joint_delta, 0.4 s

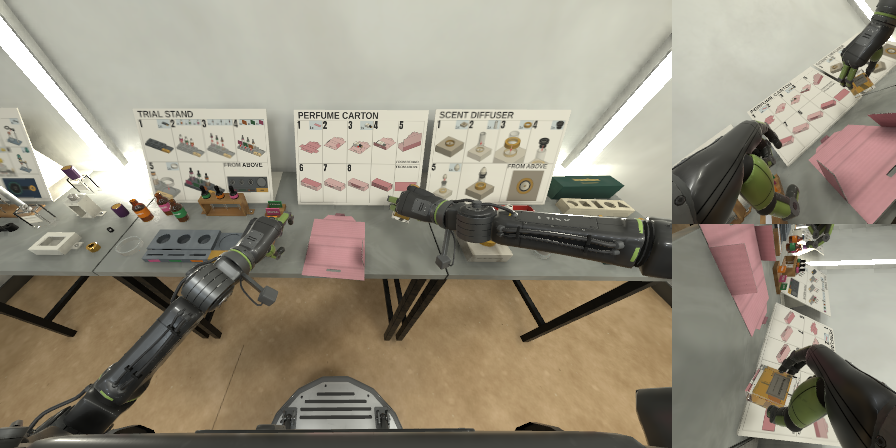R joints 93 59 -116 111 3 -22 31, 573 -205 97, 77 -16 -61, 30 95 13, 47, tips 16 16 125, 24 78 126, 6 78 126, -10 42 56, -22 41 51. L joints 4 37 -24 131 8 -40 29, 468 123 94, 60 -27 -75, -69 31 -66, 38, tips 15 -11 114, 15 -83 115, 6 -43 75, -10 -40 66, -21 -39 60. Torso joints 331. Base. Camera 100 -1 539, 68 0 -74, 0 -100 0

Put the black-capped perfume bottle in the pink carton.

R498471532538600402583485t500518497i499491499m499491498r500502499l501499501 L500499500500500500500501t500500500m500499500r500499500l500500500 B500500500
